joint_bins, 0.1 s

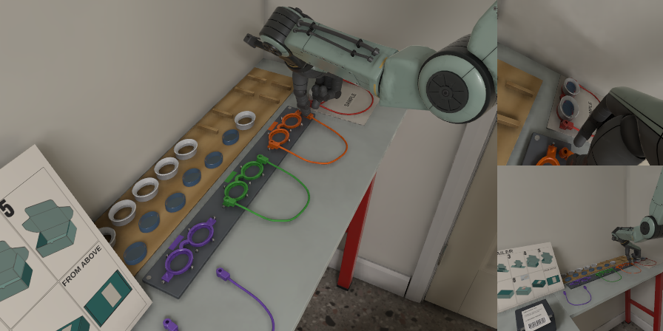R joints 19 18 69 -38 -87 90, 531 -292 792, -1 -1 -100, -31 -95 1, 6, tips 19 38 148, 21 74 150, 8 52 90, -13 48 80. Torso joints 736. Base. Camera 218 587 1428, 36 -66 -66, -88 -47 0

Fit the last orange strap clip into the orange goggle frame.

128 127 128 129 129 128 12 128 128 128 128 128 128 128 128 128 128 128 128 128 128 128 128
